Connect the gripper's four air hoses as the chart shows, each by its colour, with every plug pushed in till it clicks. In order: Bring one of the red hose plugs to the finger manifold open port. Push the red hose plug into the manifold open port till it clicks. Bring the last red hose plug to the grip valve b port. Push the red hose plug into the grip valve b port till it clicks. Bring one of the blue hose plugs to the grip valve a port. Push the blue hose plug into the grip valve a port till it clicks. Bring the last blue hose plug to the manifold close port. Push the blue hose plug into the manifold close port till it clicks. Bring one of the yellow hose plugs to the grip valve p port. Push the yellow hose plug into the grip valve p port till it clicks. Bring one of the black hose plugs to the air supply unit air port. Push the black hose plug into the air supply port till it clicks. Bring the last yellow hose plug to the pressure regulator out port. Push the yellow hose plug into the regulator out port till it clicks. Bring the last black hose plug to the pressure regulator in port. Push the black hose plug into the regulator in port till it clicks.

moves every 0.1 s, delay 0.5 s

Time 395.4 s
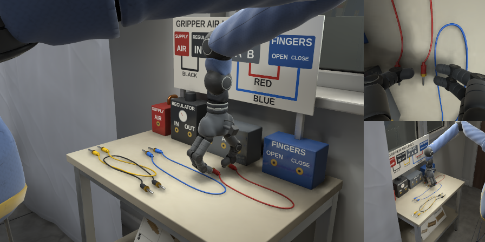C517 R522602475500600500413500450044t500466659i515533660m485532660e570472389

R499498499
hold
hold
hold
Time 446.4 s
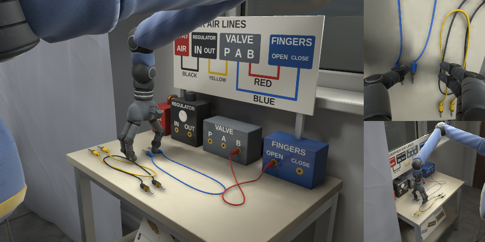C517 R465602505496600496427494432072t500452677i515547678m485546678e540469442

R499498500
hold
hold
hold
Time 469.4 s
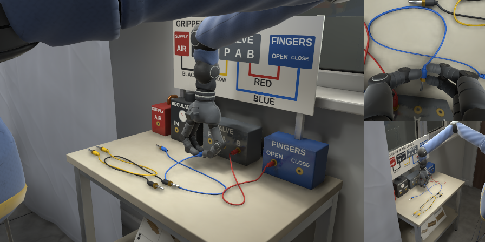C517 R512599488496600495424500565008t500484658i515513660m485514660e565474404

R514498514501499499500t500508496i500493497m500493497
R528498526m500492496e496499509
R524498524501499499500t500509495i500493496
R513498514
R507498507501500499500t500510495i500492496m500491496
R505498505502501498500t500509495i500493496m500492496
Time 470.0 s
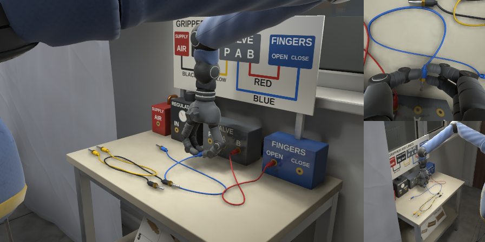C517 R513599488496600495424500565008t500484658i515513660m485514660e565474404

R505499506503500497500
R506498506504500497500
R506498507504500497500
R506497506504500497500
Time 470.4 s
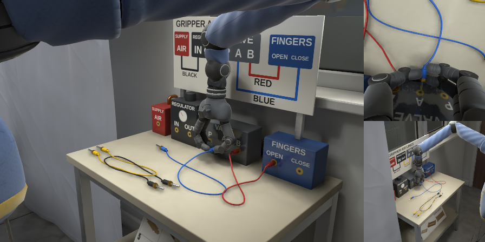C517 R522599497496600496423500564007t500484658i515513660m485514660e564473407

R504497505t500510494i500492496m500491495
Rt500511494i500491496m500490495
Rt500512493i500490495m500489494
hold
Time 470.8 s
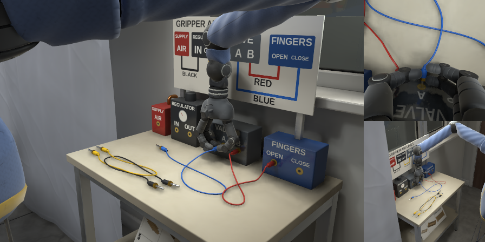C517 R525599500500600500423500564007t500484658i515513660m485514661e564473407

hold
Rt500508495i500494497m500494496
R499498500t500501498i500501499m500501498
R496499497500501500500t500496500i500506500m500506499
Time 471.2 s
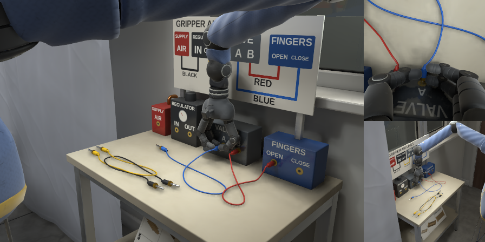C517 R526599501502600502423500564007t500484658i515513660m485513660e564473406

R493500495500502500500t500495500i500507500
R492500493500502500500t500495501i500507501m500506501
R492500493500502500500t500498500m500502500
R494500495i500503501m500501500
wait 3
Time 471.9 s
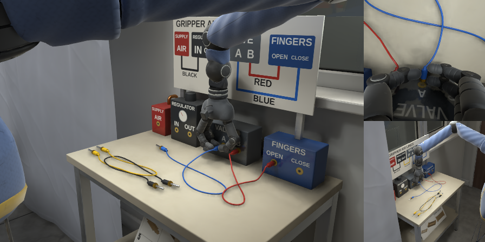C517 R525599500502600502424500565014t500481658i515517659m485517659e564474406

Rt500505500i500495500m500496500
hold
Ri500495500m500496501
Rt500498500i500494499m500496500
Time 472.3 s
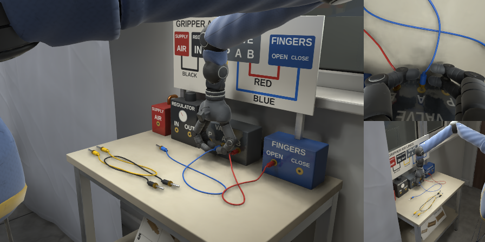C517 R523600498502600502425500566019t500479658i515521660m485520660e565474405

Ri500494499m500495500
Ri500494499m500495500
Ri500494499m500495500
Ri500494499m500501500
Ri500494499
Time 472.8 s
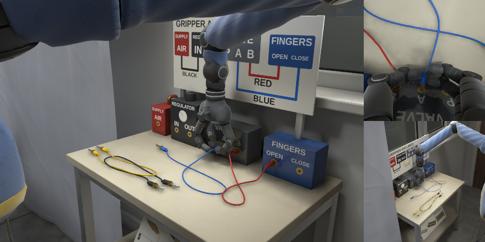C517 R523600498501600502425500566013t500482658i515518661m485516660e565474405

Ri500494499
Ri500494499
Ri500493499
Ri500496499
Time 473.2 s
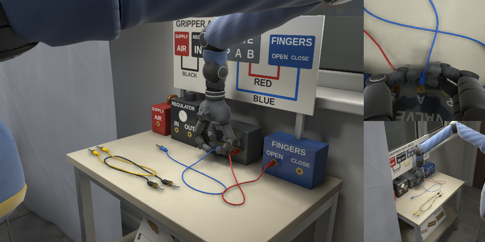C517 R523600498502600502425500566011t500480658i515514661m485512661e565474405

Rt500505499i500496497m500497499
Rt500509497i500493495m500493497
Rt500512495i500491494m500491496
hold
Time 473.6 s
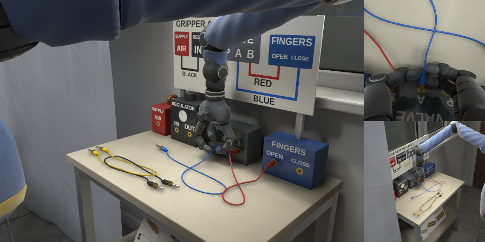C517 R523600498502600502425500566010t500480658i515510662m485514660e565474405

Ri500491495
Rm500491496
hold
R501498502t500509495e498497503
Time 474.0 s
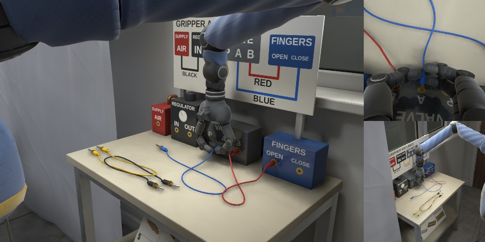C517 R523600498502600502425500566005t500482658i515508661m485512660e565474405

R503498504e498499504
R505498506e499501503
R507498507
R509498509
R509498509
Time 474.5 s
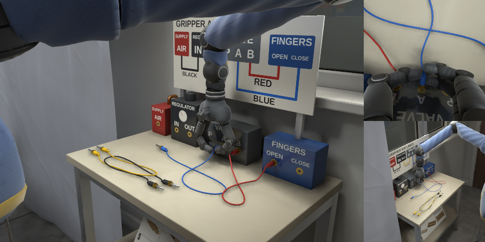C517 R523600498502600502425499566004t500483658i515506660m485512660e565474405

R507498507
hold
R504498505
R502498503
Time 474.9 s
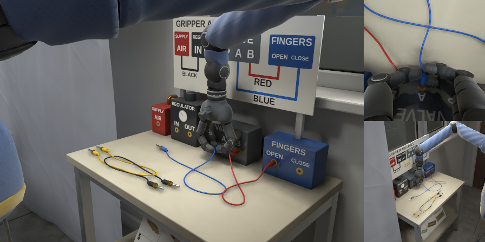C517 R525600500502600502425500566003t500484658i515506660m485513660e564474406

R500498501
R499498500
R499497499
hold
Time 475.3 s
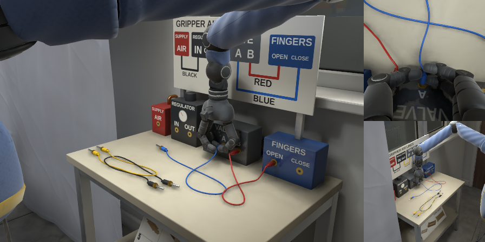C517 R526600501502600503425500566003t500484657i515506660m485513660e564474406

R499498500
hold
hold
Rt500507496i500495496m500493496
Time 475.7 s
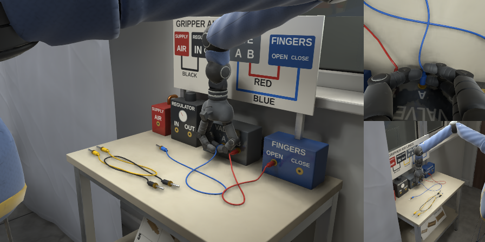C517 R526600500502600503425500566003t500484657i515506660m485513660e564474406

Rt500497501i500508499m500504498
Rt500486501i500519500m500514500
Rt500482502i500519500m500518500
Rt500482502i500521500m500516501
Rt500484503i500512500
Rt500485503
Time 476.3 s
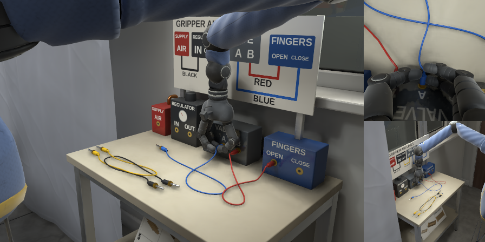C517 R526600500502600502425500566004t500484658i515507660m485513660e564474406

Rt500486503
R499498493t500486503
R494495488t500486503
R484487488t500488502
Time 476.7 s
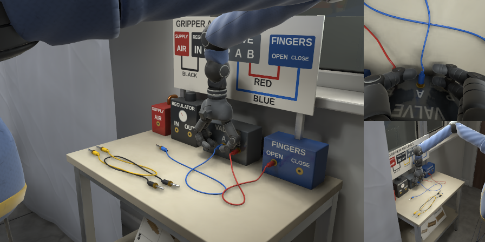C517 R525599501502600502425500566036t500472658i515529660m485530660e564474407

R472475495501499501500t500497500
R462468506500490500500t500507498e490482515
R457472514499476500500t500509498e484480526
R458480520499464500500t500508499e481484531
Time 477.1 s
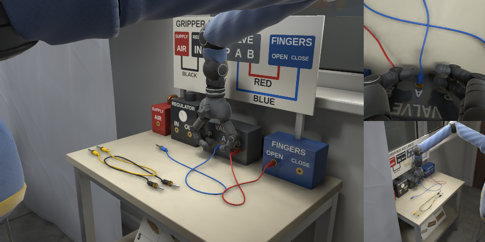C517 R524598500503600502425501566046t500465659i515533660m485533660e564473407

R464488520499458500500e482488529
R469494519499455500500e481492529
R471498519499454500500e480492529
R470502520499455500500e479494530
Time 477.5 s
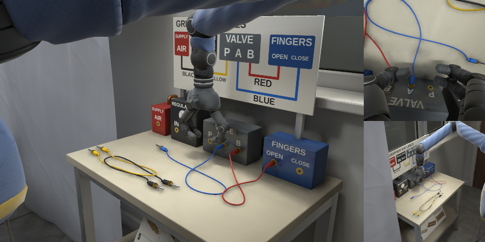C517 R512589500502600503419500558050t500460659i515533660m485533660e563468408

R469506522499455500500e477497532
R470513521500459499500e476501532
R473521519500467499500e478507530
R480523514500478500500e483511524
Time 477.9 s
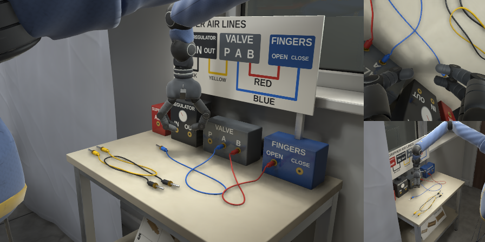C517 R497585508501600502400501498045t500466659i515533660m485533660e554462421

R488522508501489500500
R495514502501497500500
R498505500
hold
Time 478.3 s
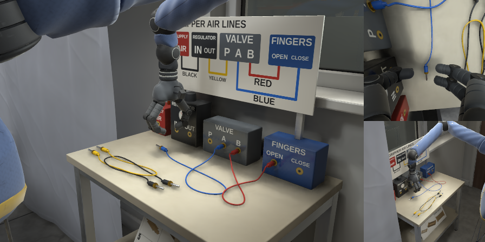C517 R485589518501600500420500440044t500466659i515533660m485533660e543459435

hold
hold
hold
hold
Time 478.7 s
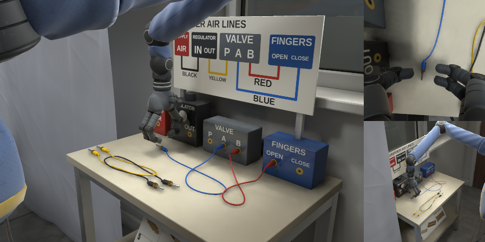C517 R481598521500600500430500428044t500466659i515533660m485533660e538463442

hold
R500505500t500507500i500495500m500495500
R500511500
R499516500500501500500i500495500m500495500
R499516500t500503500i500495500m500495500
R499514499i500495500m500495500
R499511499t500502500i500495500m500495500
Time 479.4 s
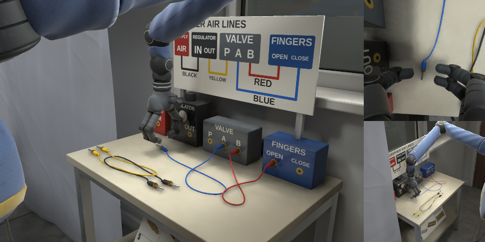C517 R480598521500600500430500429044t500466659i515533660m485533660e538463442

R499508500t500502500i500495500m500495500
R499506500t500503500i500495500m500495500
R499503499t500503500i500495500m500495500
Rt500504500i500495500m500495500
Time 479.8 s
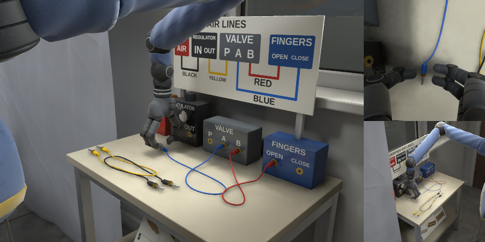C517 R481604521500600500429500429032t500473659i515527660m485527660e538468444

Rt500504500i500495500m500495500
Rt500504500i500495500m500495500
Rt500504500i500496500m500495500
Rt500504500i500496500m500495500
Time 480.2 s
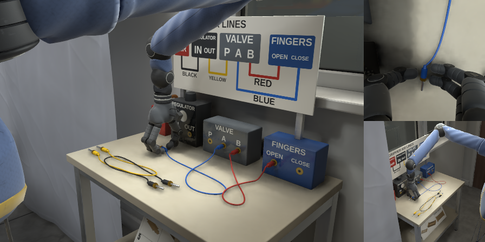C517 R481609521500600500429500429024t500475659i515521660m485521660e538471444

Rt500499500i500496500m500501500
Ri500495500m500501500
Ri500495500
Rt500502500i500499500m500499500
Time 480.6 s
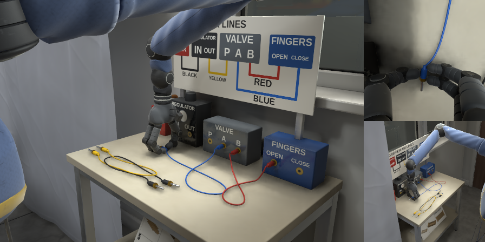C517 R481609521500600500429500429013t500480658i515515660m485515660e538471444

Rt500506498i500498499m500496499
R499498500t500510496i500496497m500493497
R499492499t500511495i500494496m500492496
R499485499t500509496i500494497m500493497
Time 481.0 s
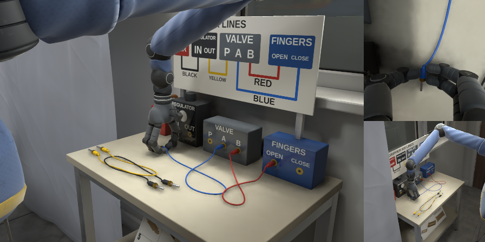C517 R481609521500600500429500429011t500480659i515512660m485514660e538471444

R500478498t500507497i500495498m500494498e501487496
R501477497
R502478496
R502484496
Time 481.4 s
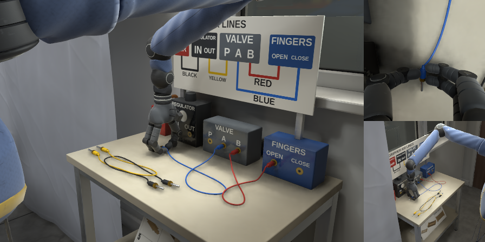C517 R481608521500600500429500429008t500481658i515511660m485513660e538471444

hold
hold
R499499500
hold
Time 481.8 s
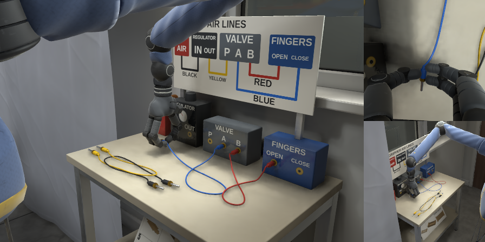C517 R481601520500600501429500429008t500482659i515511660m485513660e539466442

hold
R505495493
R514488482500502500500
R524484471500506500500e522493470
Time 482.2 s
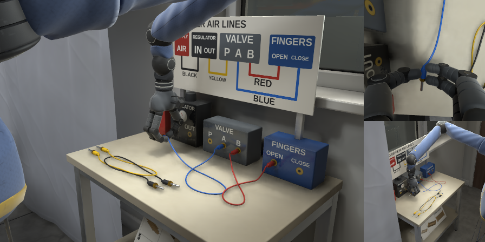C517 R482597520500600500429500429008t500482659i515511660m485513660e540463441

R530485464500510500500e526492462
R533488459499515500500i500494497
R534490458499520500500
R535492458499524500500t500508496m500493497
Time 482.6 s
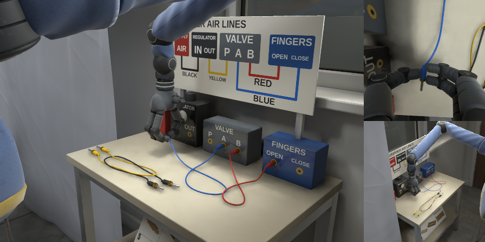C517 R484596518500600500429500430008t500482659i515511660m485513660e541463439

R535494458498526500500t500509495i500493496m500492496e525503453
R534496458498528500500t500510495i500492496m500491496e522504454
R534497458498531499500e521507453
R535498457498532499500e520511451
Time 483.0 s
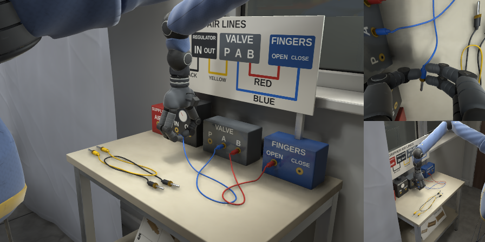C517 R497591502500600500418500443008t500482659i515511660m485513660e552460423

R535499457498531500500e519511447
R535500458499531500500e516512447
R535501459499530500500e513513448
R535503459498527500500e511513449
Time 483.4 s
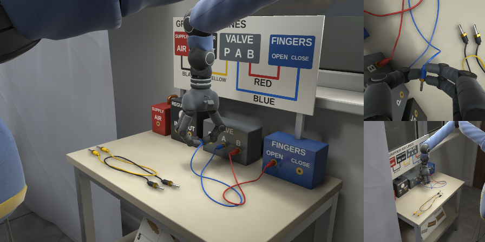C517 R513589484500600499402500481007t500483659i515511660m485513660e564461402

R535505458498525500500e509514448
R535507459499521500500e507518447
R536508461499517500500e505518449
R534511466499512500500t500509496i500493497m500493497e502515459
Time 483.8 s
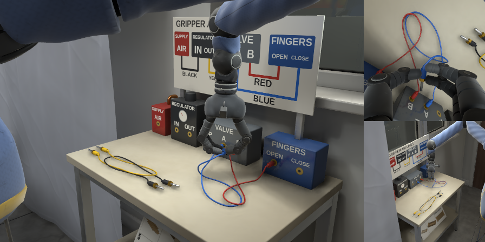C517 R529589466499600498404500527007t500483659i515511660m485513660e572465379

R531513472499508499500t500507497i500494498m500494497e501512466
R526513483500504499500i500494497
R520509497t500508496m500493497
R512505503
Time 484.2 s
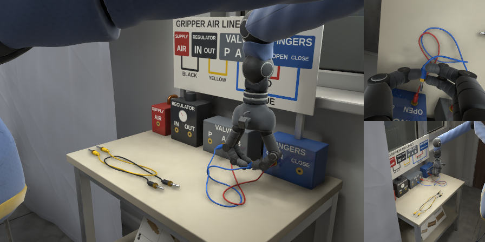C517 R545592448497600498419499559007t500483659i515511660m485513660e576471355

hold
hold
hold
hold
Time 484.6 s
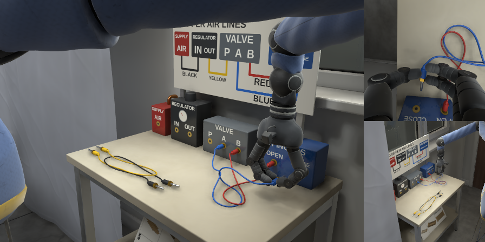C517 R557598439497600498426499567007t500482659i515511661m485513661e577477341

hold
hold
hold
R512498513t500509495i500492496m500492496
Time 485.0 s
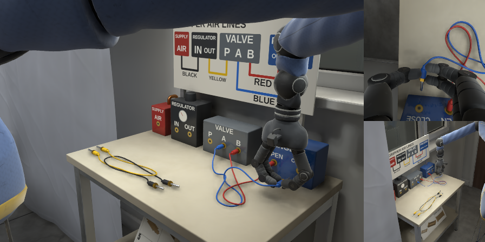C517 R560599440497600497426500567007t500483659i515511661m485513661e577477341

R525498525499500500500t500510495
R522498524
R513498514t500511494i500491495m500490495
R507497506t500512493m500489494e500498506
R505497505t500510495i500492496m500491496e500497505
R505498506502500498500
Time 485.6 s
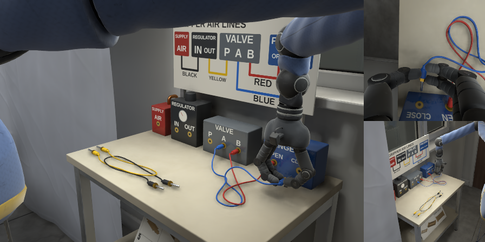C517 R563599443497600497426500567007t500483659i515511660m485513661e577477343

R506499507503500497500
R507498507504500497500
R507498506504500497500
R505497505t500511494i500491495m500490495
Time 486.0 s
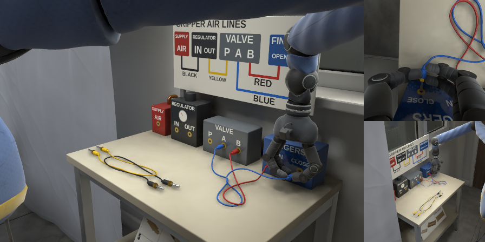C517 R569599449497600496426500567006t500483659i515511660m485513661e577476350

Rt500512493i500490495m500489494
Rt500513492i500489494m500488493
R501498502500500499500
hold
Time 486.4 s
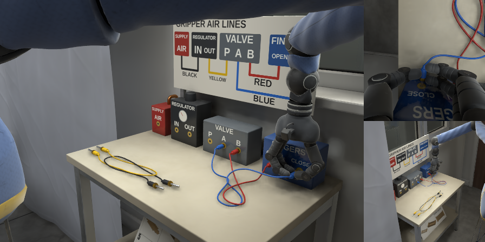C517 R572599452500600501426500567007t500483659i515511661m485513661e577476350

hold
R500498501
R499498500t500509495i500494496m500493495
R497499498t500502498i500502499m500500498
